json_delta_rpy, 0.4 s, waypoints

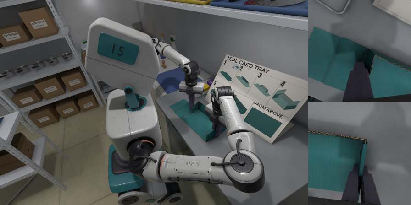R 418 -109 878, 0 1 -100, 28 -96 0, 6. L 379 101 893, -1 -9 -100, 77 -63 5, 0. Base. Camera 101 -528 1538, 7 76 -64, 96 -22 -15

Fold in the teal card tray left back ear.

{"right": {"position": {"x": 0.1, "y": -0.1, "z": -3.7}, "rotation": {"roll": -0.1, "pitch": 0.4, "yaw": -0.2}, "grip": 0.04}, "left": {"position": {"x": 25.6, "y": -29.8, "z": 0.4}, "rotation": {"roll": -1.4, "pitch": -4.1, "yaw": -17.2}}}
